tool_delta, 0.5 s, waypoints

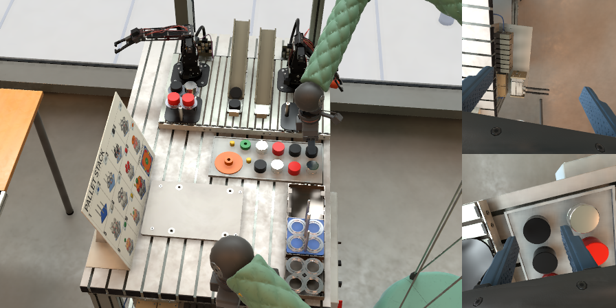R 254 1566 1308, 14 99 -2, -10 0 -99, 54. L -1 1323 636, 0 100 0, -20 0 -98, 110. Base. Camera 1601, 0 78 63, 100 0 0

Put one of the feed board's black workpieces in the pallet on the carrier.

R496497537500500500500 L499501501 B500500500
